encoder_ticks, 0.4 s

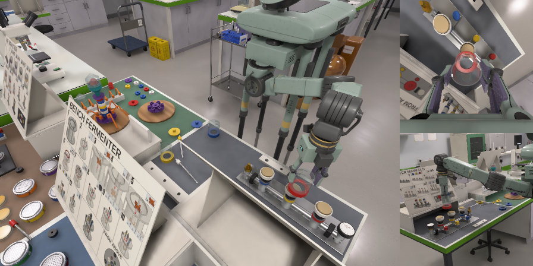R joints -87 109 75 74 74 109 143, 610 411 201, 0 -1 -100, -70 72 -1, 57. Torso joints 580. Base. Camera 1098 486 729, -52 -54 -66, -71 70 -2
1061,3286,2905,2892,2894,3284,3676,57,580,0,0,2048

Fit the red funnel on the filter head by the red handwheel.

1077,3274,2940,2741,2950,3282,3822,47,580,0,0,2048
